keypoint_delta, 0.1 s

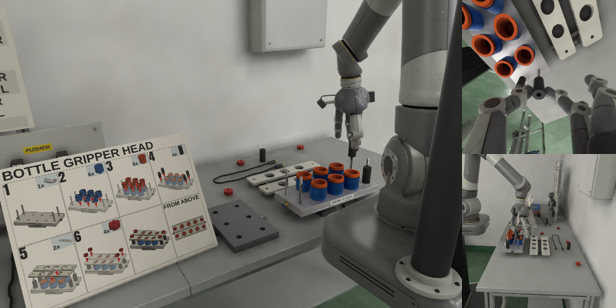R 373 362 1024, 13 99 0, 10 -2 99, 18, tips 0 -22 175, 30 95 176, 0 19 178, -30 95 176. Base. Camera 524, -1 36 93, 100 4 0

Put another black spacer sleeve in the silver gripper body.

R499511500501499514498500485t500508497i500500500m500487495r500500500 B500500500
